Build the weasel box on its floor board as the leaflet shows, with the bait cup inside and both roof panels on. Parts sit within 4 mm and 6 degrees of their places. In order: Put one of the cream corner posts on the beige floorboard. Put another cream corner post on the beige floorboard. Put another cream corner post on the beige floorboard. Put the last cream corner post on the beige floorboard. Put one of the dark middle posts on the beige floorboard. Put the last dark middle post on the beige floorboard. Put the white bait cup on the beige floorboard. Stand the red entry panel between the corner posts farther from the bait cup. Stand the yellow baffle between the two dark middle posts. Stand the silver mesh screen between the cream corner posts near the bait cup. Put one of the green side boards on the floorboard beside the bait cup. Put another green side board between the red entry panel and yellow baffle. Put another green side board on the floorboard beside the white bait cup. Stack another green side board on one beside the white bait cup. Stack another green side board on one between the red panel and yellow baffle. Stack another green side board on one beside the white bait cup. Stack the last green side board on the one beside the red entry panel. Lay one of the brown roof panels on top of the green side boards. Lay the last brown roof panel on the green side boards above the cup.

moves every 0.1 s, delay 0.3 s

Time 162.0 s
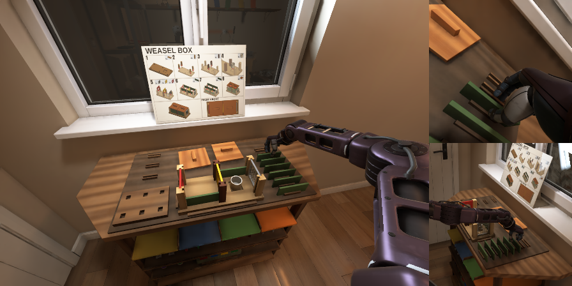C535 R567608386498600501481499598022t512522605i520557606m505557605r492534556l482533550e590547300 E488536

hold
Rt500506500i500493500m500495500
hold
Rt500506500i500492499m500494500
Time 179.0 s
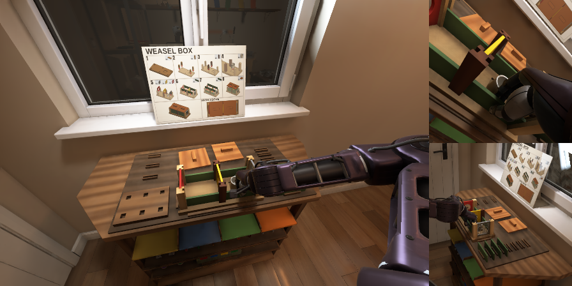C535 R525606332497600504483496598010t513527605i520549606m506550606r492536549l482534545e593541297 E488536

R499483499r500498503
R502471501t500498500i500503500m500503500r500500502
R506463505t500497500l500500501
R516462513r500501501
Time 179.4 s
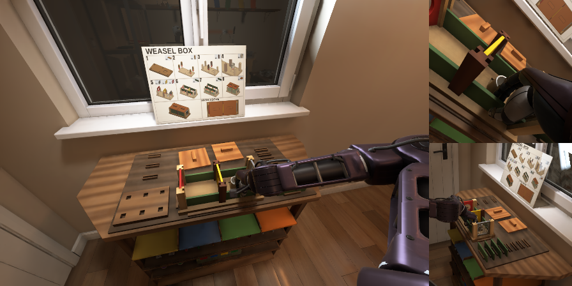C535 R525605332497600503483496598017t512524605i520554606m506554605r492534553l482533548e593541296 E488536

R528468522
R538478529499499499500e520502475
R543489531e517506478
R544497533
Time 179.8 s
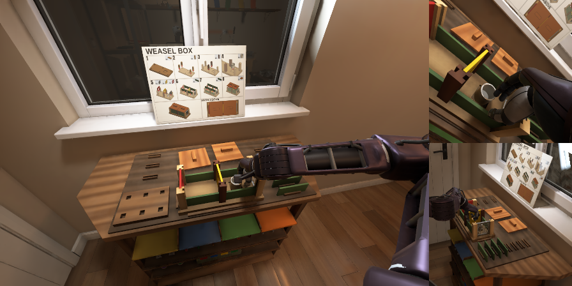C535 R529592334497600504483496598022t512522605i520557606m506557606r492534555l482533550e597536291 E488536

R545503534500500499500
R545506536
R545508536500499499500
R543515534
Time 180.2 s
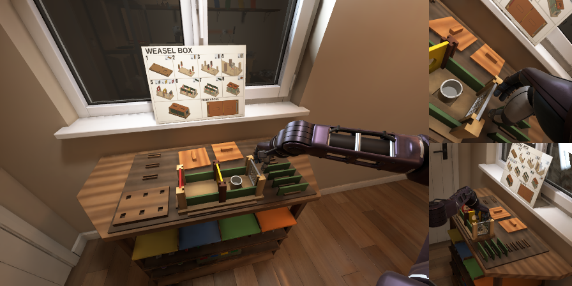C535 R545586347498600502482497598022t512522605i520557606m506557606r492534555l482533550e604538283 E488536

R539525531
R530533523500500499500
R517534513
R506527505
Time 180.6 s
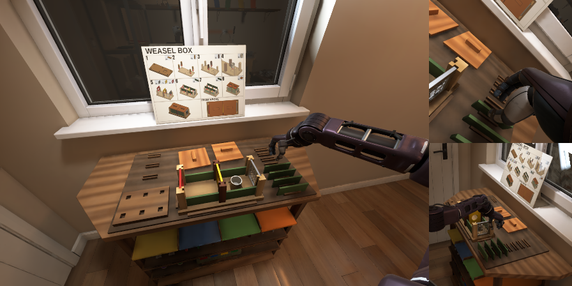C535 R563590361498600501481498598022t512522605i520557606m506557606r492534555l482533550e605542282 E488536

hold
R499503499
hold
hold
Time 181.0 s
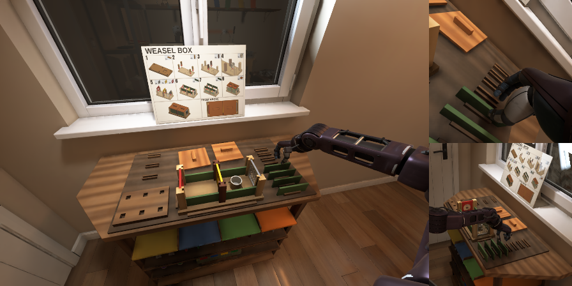C535 R572602368498600501481499598022t512522605i520557606m506557606r492534555l482533550e604545284 E488536

R498508499
R498516499
R498518498
R499514498e501509500
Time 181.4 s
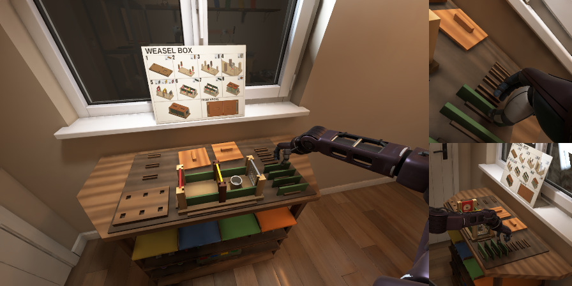C535 R572603368499600501481498598022t512522605i520557606m506557606r492534555l482533550e604545285 E488536

R498507498
R499502499
hold
Rt500506500i500493500m500494500
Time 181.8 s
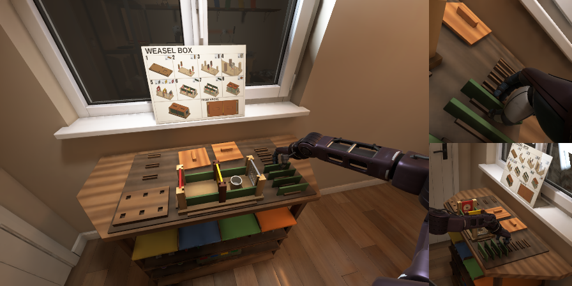C535 R571610367499600501481499598022t512522605i520557606m506557606r492534555l482533550e603548285 E488536

hold
Rt500506500i500492499m500494500
Rt500505500i500492499m500494500
Rt500505500i500493500m500494500
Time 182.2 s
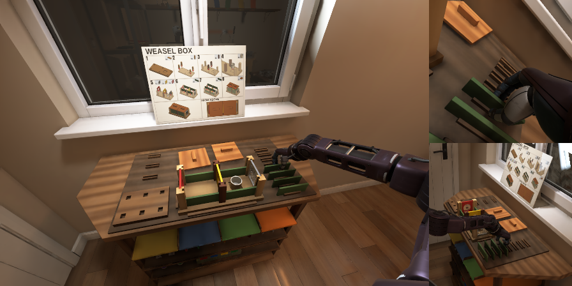C535 R571611367499600501481499598016t512525605i520553606m506554606r492534555l482533550e603549285 E488536

Rt500505500i500494500m500494500
Rt500503499i499497499m499498499
Rt501508497i498496498m499497498r500500499l500500499
R499498499i499497498r500500497l500500498
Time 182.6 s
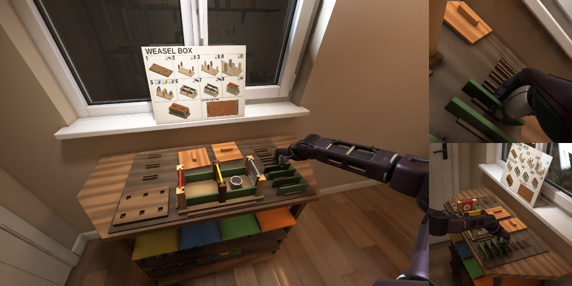C535 R571611367499600501481498598005t512529605i521546607m506547606r492534555l482533550e603549285 E488536

R499489499i499498498m500499499
R498478499i500498498r499500498l501500498
R496465498i500498498r499500498l501500498
R494456496
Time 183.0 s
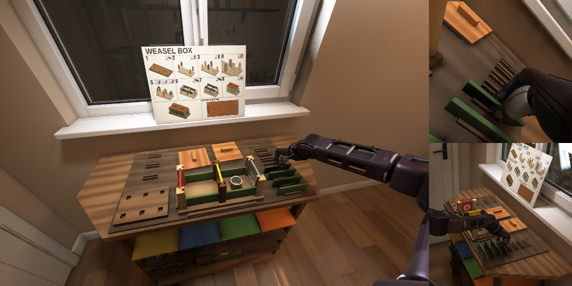C535 R571610367499600501481499598003t512529605i520544606m505545605r492534553l482533549e603549285 E488536

R487451490
R479450484i499499499m500497499r500501498l500501499
R470457477
R463466472500501500500e500488497
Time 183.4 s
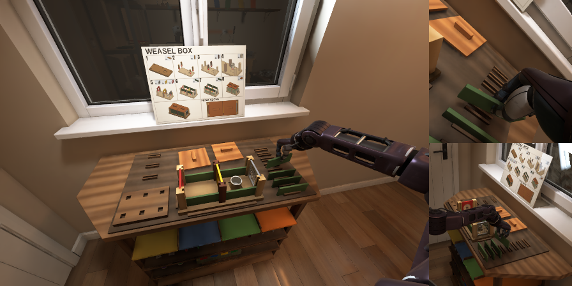C535 R570596366499600502481498598003t511529605i520543606m505547605r491534551l482533547e604546283 E488536

R458478469e498488500
R455486467499501500500e495490505
R453494465499501500500e493490508
R452498463e490488511
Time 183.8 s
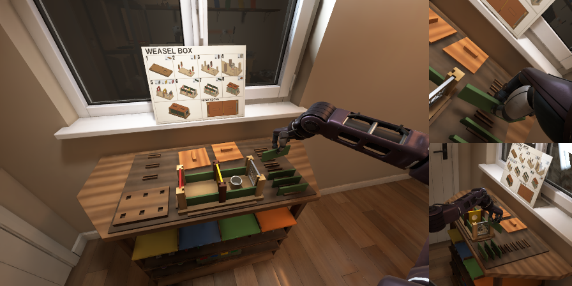C535 R558580357499600502482498598003t511529605i520544606m505547606r491535550l482534546e605542282 E488536

R451499463499501500500e485485516
R452499465499502500500e480479519
R460503472e479478517
R471507479e482481512
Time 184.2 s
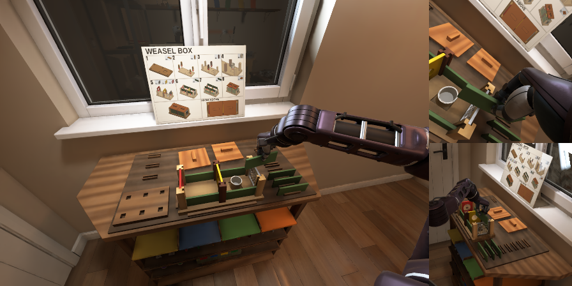C535 R539577343499600502483498599003t511529605i519544606m505547606r491535550l482534546e602537284 E488536

R484509487e490488506
R494507494e496494501
R499504499
hold
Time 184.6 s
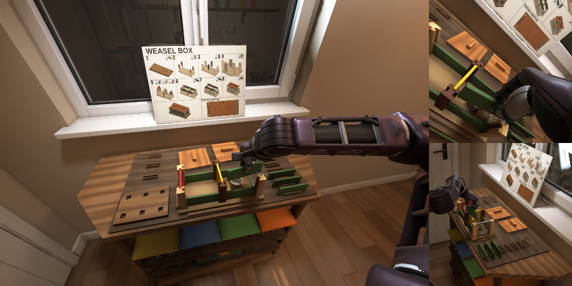C535 R525579333499600502485498599003t511529605i519544606m506547606r491535550l482534546e595529291 E488536

hold
hold
R500501500501506501500
R501502501502510502500
R501503500501508501500
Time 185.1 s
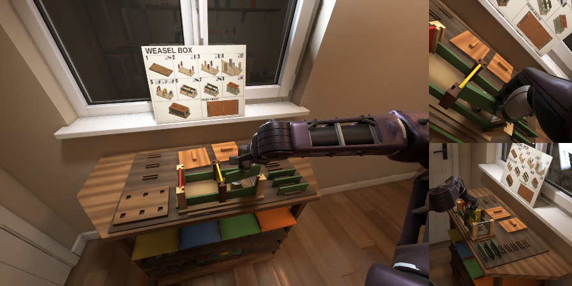C535 R525580332499600501485499599003t511529605i519544606m506547606r491535550l482534546e593527292 E488536

R500503500t503508498i500499499l500500499
R500502499500501500500
hold
hold
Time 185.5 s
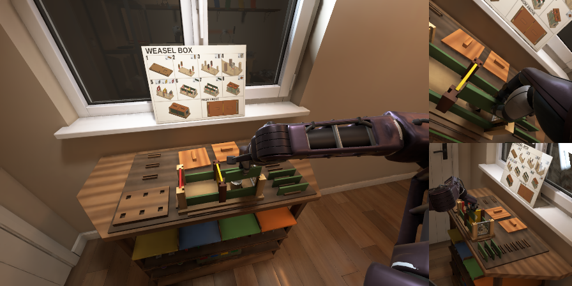C535 R525581333497600503494497600003t511529605i519544606m506547606r491535550l482534546e593527292 E488536

hold
R499500500500501500500
R498500500499502500500
R499501499
R499502499
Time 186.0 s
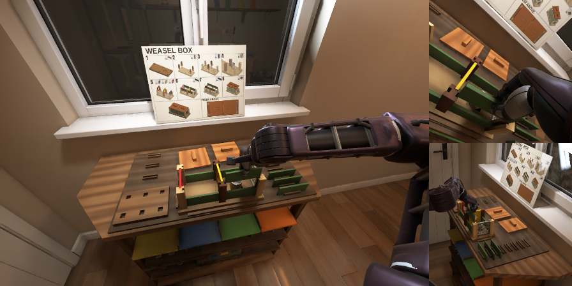C535 R526582332497600503495497600003t512529605i520544606m506547606r491535549l482534545e593528293 E488536

R500503499
R499503499
R499502499
R499501499
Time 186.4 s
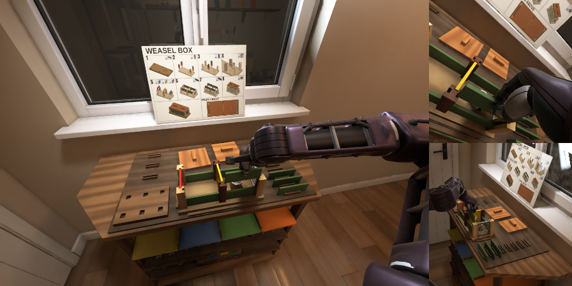C535 R526582332497600502497498600003t512529605i520544606m506547606r491535549l482534545e592528293 E488536

hold
hold
hold
R499511500
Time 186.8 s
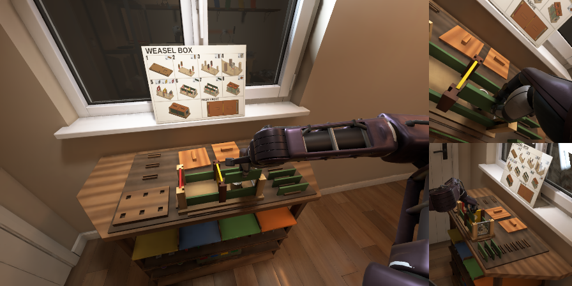C535 R526583332497600502496498600003t512529605i520544606m506547606r491535549l482534545e592528293 E488536

R500522500
R500527500
R500524499t502506498m500498499e499510505
R499514499501499500500t501502500i500499500m500499500e500503502
Rt500499500i500501500m500501500e500501500
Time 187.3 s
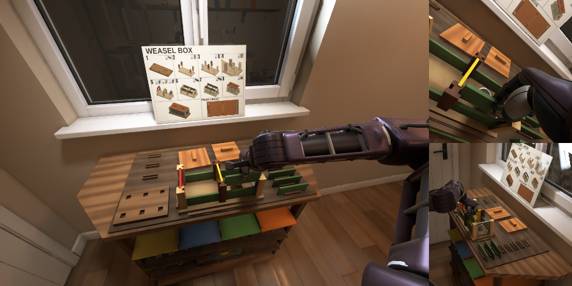C535 R526587333497600502496498600003t512529605i520544606m506547606r491535549l482534545e592530294 E488536

Rt500497500i500503501m500503500
Rt500495500i499506501m500506500
Rt501494499i500514500m500506500r500500502l500499502
Rt501498500i500511500r500500503l500499503
